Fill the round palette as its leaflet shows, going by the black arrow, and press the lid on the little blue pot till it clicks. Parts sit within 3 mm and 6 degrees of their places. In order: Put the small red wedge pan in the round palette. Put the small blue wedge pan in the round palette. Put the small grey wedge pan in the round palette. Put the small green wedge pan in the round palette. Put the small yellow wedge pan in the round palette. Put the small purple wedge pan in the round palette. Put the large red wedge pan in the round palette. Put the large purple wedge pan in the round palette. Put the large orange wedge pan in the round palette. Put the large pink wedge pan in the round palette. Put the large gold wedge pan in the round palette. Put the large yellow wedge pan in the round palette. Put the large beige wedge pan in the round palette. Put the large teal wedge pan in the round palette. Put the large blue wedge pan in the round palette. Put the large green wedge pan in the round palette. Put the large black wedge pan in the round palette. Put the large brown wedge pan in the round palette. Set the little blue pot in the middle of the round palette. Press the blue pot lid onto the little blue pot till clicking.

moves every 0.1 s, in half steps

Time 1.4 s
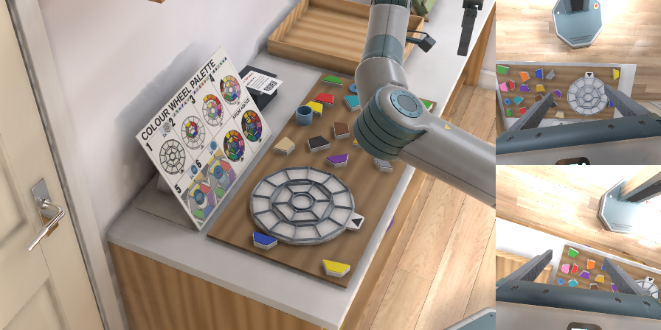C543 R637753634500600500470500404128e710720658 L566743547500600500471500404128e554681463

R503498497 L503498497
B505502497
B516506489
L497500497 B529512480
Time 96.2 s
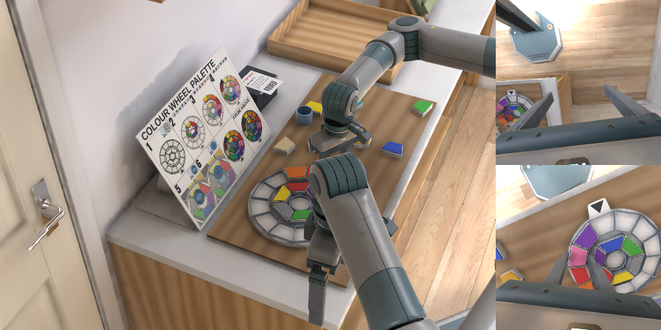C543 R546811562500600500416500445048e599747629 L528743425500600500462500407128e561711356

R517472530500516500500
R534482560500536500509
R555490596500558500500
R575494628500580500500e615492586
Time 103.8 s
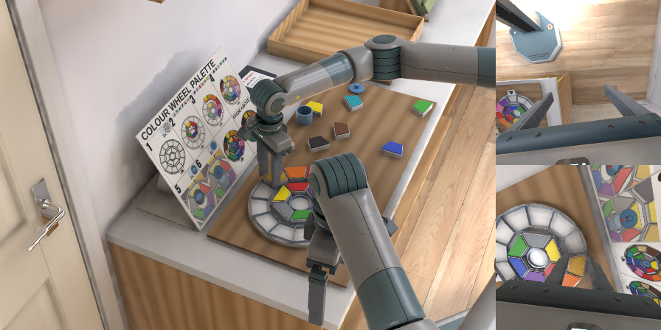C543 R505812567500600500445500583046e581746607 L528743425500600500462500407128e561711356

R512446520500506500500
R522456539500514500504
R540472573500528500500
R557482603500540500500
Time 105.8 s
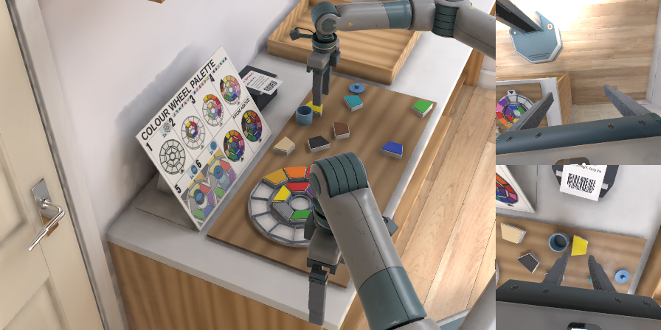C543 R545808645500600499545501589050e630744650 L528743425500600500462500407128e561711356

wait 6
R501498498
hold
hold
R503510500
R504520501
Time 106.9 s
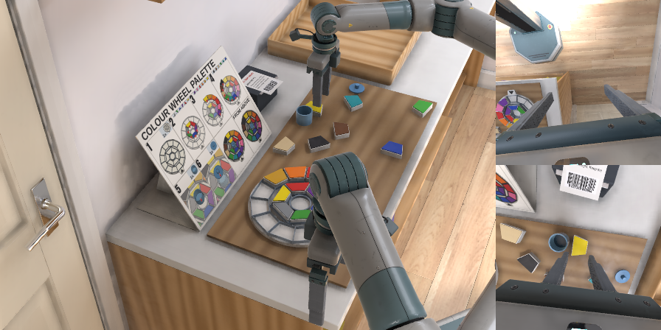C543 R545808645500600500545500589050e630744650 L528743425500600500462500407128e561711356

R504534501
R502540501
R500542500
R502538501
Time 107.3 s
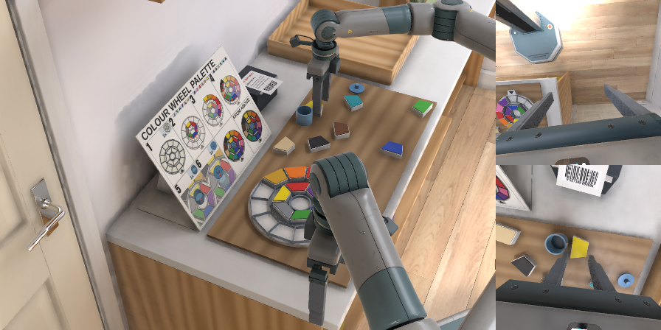C543 R545813645500600499545501589050e630746649 L528743425500600500462500407128e561711356

R503526500
R503514500502502501482
hold
hold
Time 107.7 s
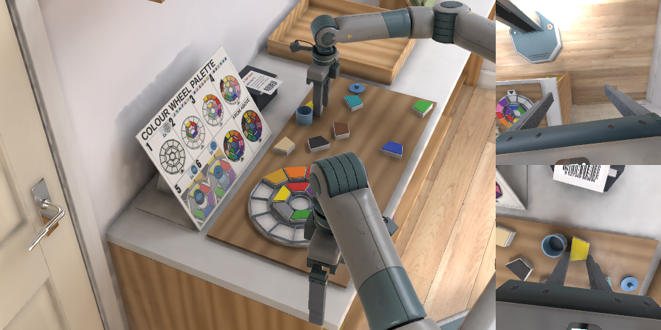C543 R545818645500600500546500589041e631748649 L528743425500600500462500407128e561711356

R503500500500500500500
R502498501
R502488501
R502472501
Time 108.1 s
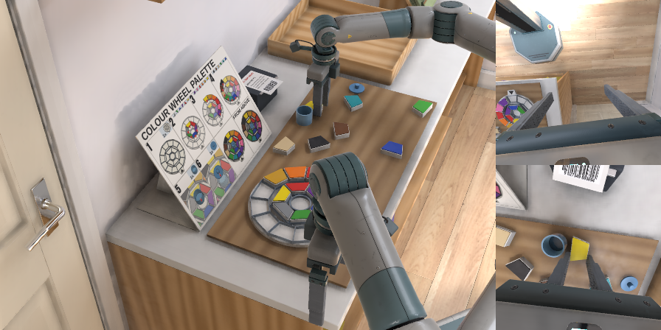C543 R545817645500600500546500589041e631748649 L528743425500600500462500407128e561711356

R500452500
R500436497
R496426489500504500500
R492422475500512500500
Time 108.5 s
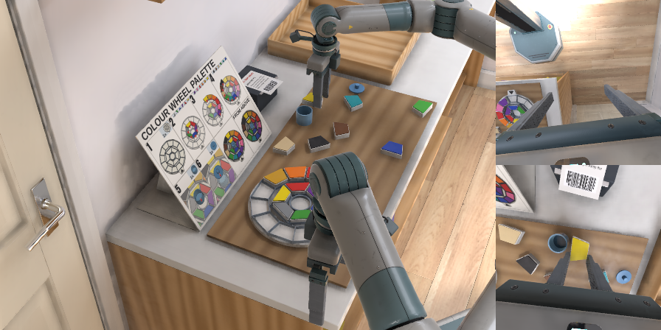C543 R545808644499600500546500589041e630744650 L528743425500600500462500407128e561711356

R475430445500526500500
R460446414500542500500
R440466376498560499500
R426482352498572499500
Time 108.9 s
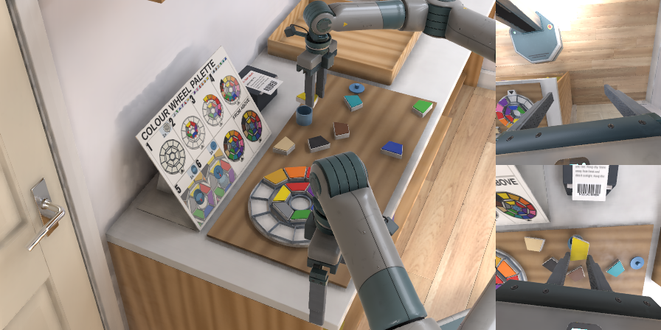C543 R539800633499600500562500578041e623742647 L528743425500600500462500407128e561711356

R419492335500580500500
R416494330500582500500
R417496328500584500500
R417494328500584500500
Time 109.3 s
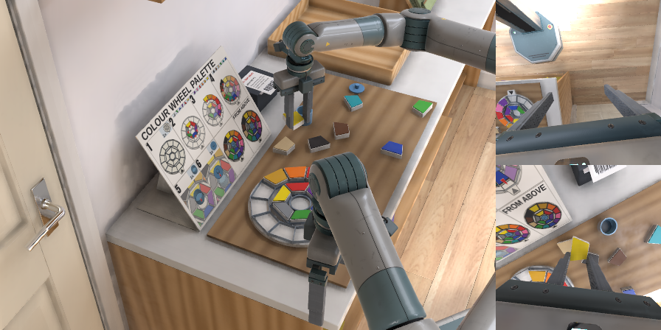C543 R524799604500600500592500540041e606744636 L528743425500600500462500407128e561711356

R418496330499584502500
R419498332500584503500
R417500334500584503500
R418504337500584500500
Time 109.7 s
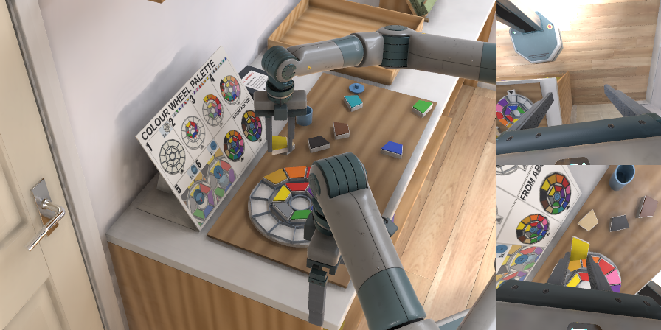C543 R511800578500600500600500495041e588746618 L528743425500600500462500407128e561711356

R426510349500578500500
R437520366499568502500
R456534400500552503500
R473544433500534503500
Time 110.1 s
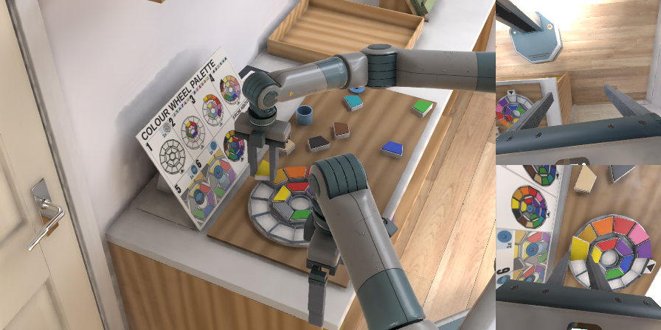C543 R501803558501600500592499461041e576747599 L528743425500600500462500407128e561711356

R486544464500520503500
R494538482
R498530493
R501520496
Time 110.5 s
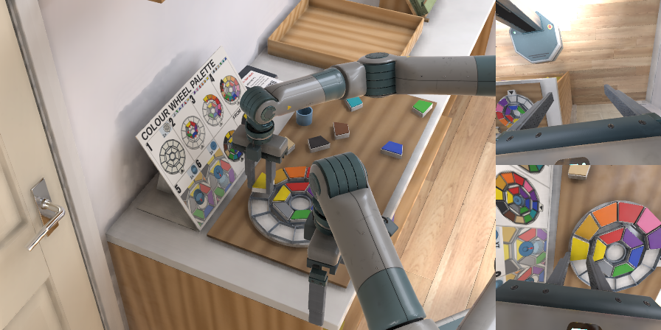C543 R499810555500600500589500455041e575750594 L528743425500600500462500407128e561711356

R501510498500500500500
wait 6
R503496503
hold
hold
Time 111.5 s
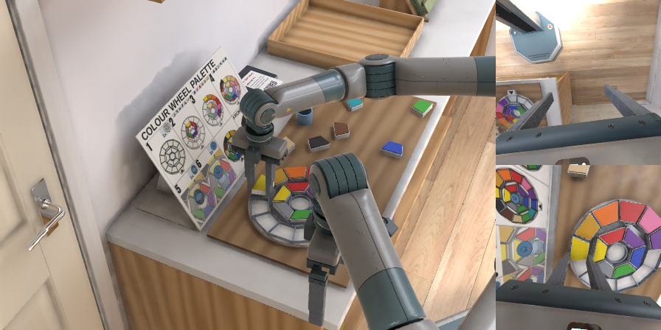C543 R499811555500600500589500455041e575751594 L528743425500600500462500407128e561711356

R504504501
R506512500
R504522498
R503526500
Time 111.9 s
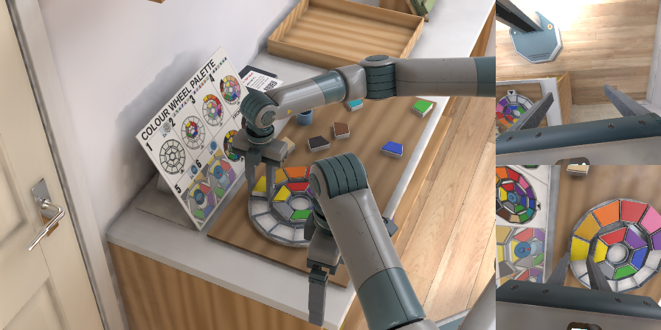C543 R499812555500600500589500455041e575752594 L528743425500600500462500407128e561711356

R503520500
hold
hold
hold
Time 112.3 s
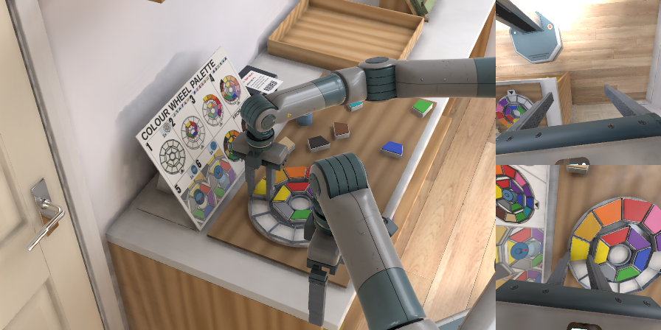C543 R499815555500600500589500455041e575753594 L528743425500600500462500407128e561711356

R504502501500500500515
R504502501500500500507
hold
R502498501
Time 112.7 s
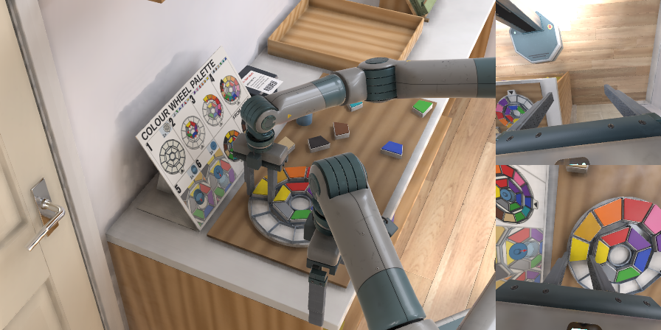C543 R500815555500600500589500455048e576753594 L528743425500600500462500407128e561711356

R502488501
R500476500
R502464504
R505458509500502500500
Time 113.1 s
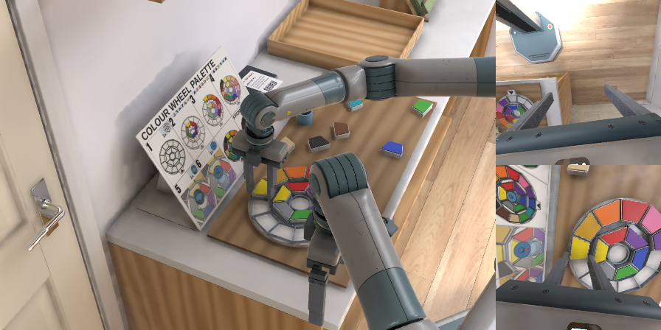C543 R499812555500600500589500455048e575752594 L528743425500600500462500407128e561711356

R513462532500504500500
R521472559500508500500
R532482595500512500509
R541490626498516499500
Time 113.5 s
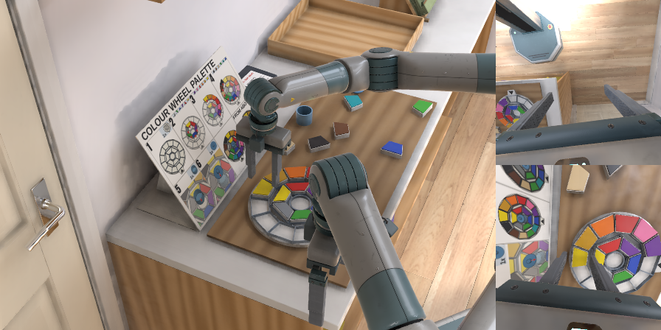C543 R502808562500600501588501452057e578750600 L528743425500600500462500407128e561711356

R547496646498520499500
R550500655498520499500
R550504649500520500500
R546506638500518500500
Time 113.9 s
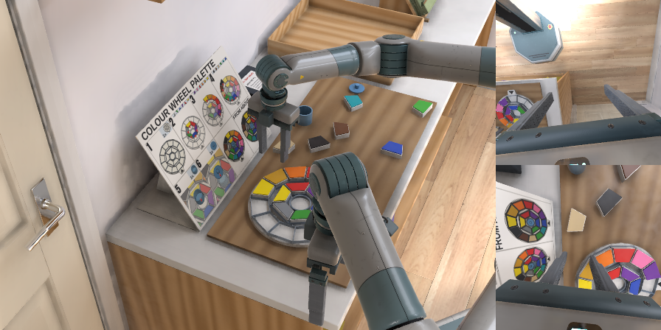C543 R509808585500600500582500443057e588751616 L528743425500600500462500407128e561711356

R538512610500514500500
R528520581500510500500
R519524549
R509520526
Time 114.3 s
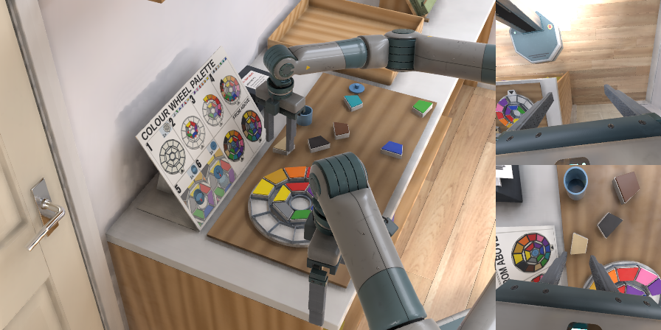C543 R513811600500600500578500438057e595752624 L528743425500600500462500407128e562711356

R505514512
hold
hold
hold
hold
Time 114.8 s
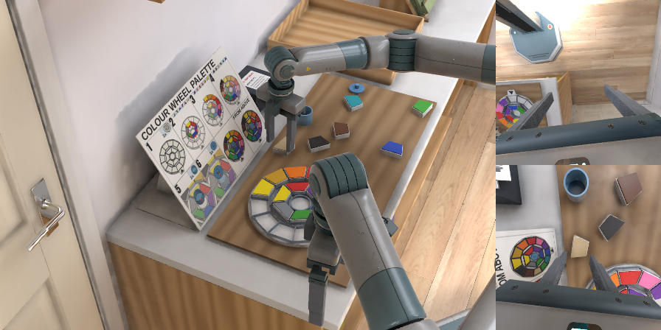C543 R514813601500600500578500438057e596753624 L528743425500600500462500407128e562711356

R504512501500502500500
R506522500
R507530501
R506526500
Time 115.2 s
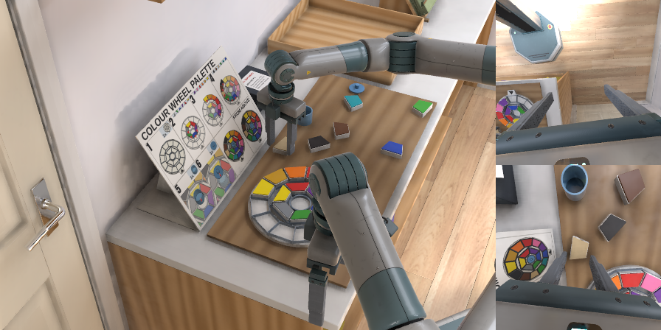C543 R514816601500600500578500437057e596754624 L528743425500600500462500407128e561711356

hold
R503508500500500500475
hold
hold
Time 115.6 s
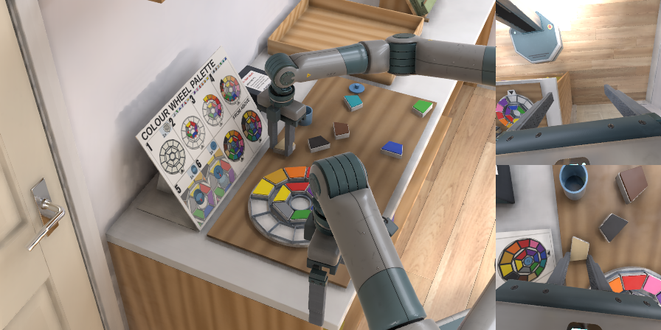C543 R514818601500600500578500437041e596755624 L528743425500600500462500407128e561711356

hold
R502498501
R503486500
R504470498500498500500
R503450487500492500500
R504436470500480500500
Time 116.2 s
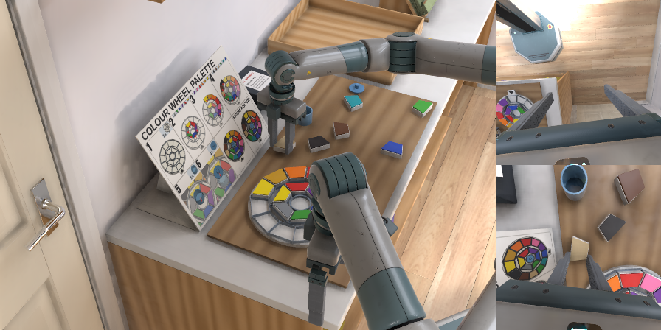C543 R514815600500600500578500438041e596754624 L528743425500600500462500407128e561711356

R504428436500458500500
R504430399500436500500
R508446363500412500500
R513466338500396500500
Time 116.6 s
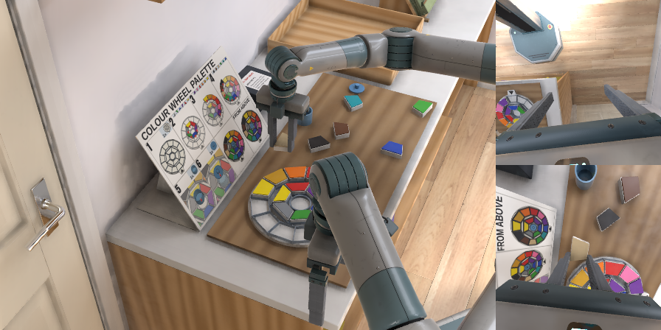C543 R514805590500600500590500457041e592749621 L528743425500600500462500407128e562711356

R515482327500386500500
R513490323500382500500
R513494320498380499500
R515498317498380499500
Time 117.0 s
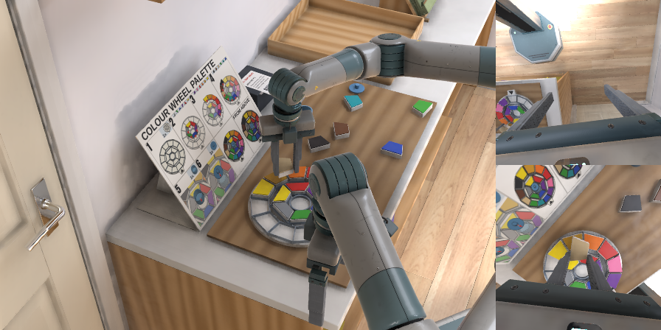C543 R516802560500600501597500525041e583748610 L528743425500600500462500407128e561711356

R513502320498382499500
R510506326499388502500
R508518350499402502500
R508530381499422502500
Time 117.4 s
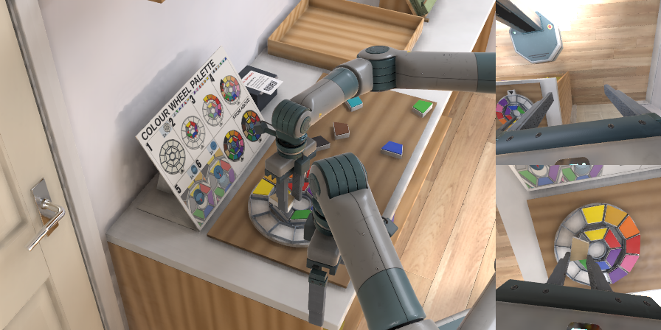C543 R517804532500600501565499576041e574747594 L528743425500600500462500407128e561711356

R506538424499448502500
R506538458497470500500
R504530483
R504520495500494500500
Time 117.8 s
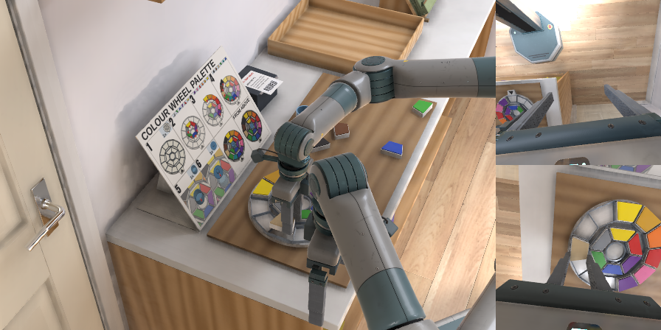C543 R518810523500600500546500589041e572749588 L528743425500600500462500407128e561711356

hold
hold
hold
hold
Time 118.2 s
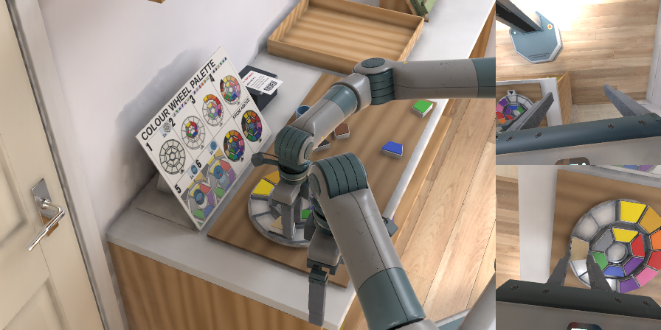C543 R518811522500600500545500589041e572750588 L528743425500600500462500407128e561711356

hold
R502504501
R502512501
R502520501
R502524501
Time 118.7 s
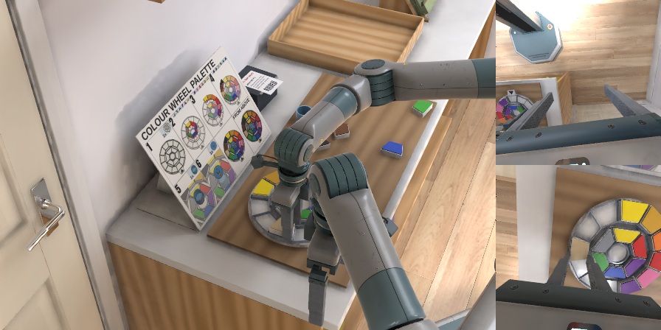C543 R518813522500600500545500589041e572751587 L528743425500600500462500407128e561711356

R502518501
hold
hold
hold
R503504500500500500514
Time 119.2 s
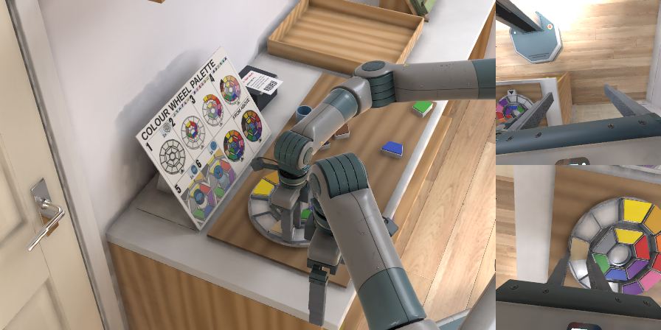C543 R518815522500600500545500589041e573752587 L528743425500600500462500407128e561711356

R503500500500500500505
R504488501
R503470503
R506458508499502502500
